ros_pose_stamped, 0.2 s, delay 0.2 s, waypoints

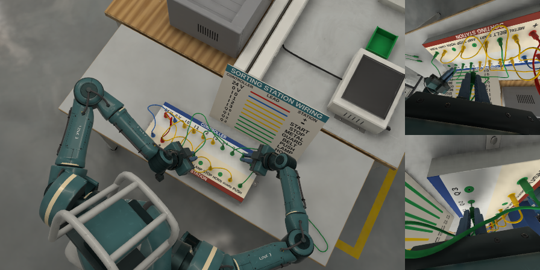R 501 -170 87, -5 65 -76, -100 -8 0, 10. L 379 -1 213, 47 -27 -84, 50 87 0, 11. Base. Camera 127 -173 1511, 25 13 -96, 49 -87 1
right_pose: {position: {x: 0.5007, y: -0.1700, z: 0.0871}, orientation: {x: -0.691, y: 0.635, z: 0.255, w: 0.235}}
right_gripper: {position: 0.0102}
left_pose: {position: {x: 0.3786, y: -0.0011, z: 0.2135}, orientation: {x: 0.250, y: 0.926, z: -0.071, w: 0.274}}
left_gripper: {position: 0.0107}
base: {forward: 0.0000, left: 0.0000, turn_left: 0.000}

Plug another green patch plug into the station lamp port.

right_pose: {position: {x: 0.4997, y: -0.1710, z: 0.0878}, orientation: {x: -0.693, y: 0.637, z: 0.249, w: 0.229}}
right_gripper: {position: 0.0000}
left_pose: {position: {x: 0.3791, y: -0.0011, z: 0.2142}, orientation: {x: 0.253, y: 0.924, z: -0.073, w: 0.276}}
left_gripper: {position: 0.0003}
base: {forward: 0.0002, left: -0.0003, turn_left: 0.000}
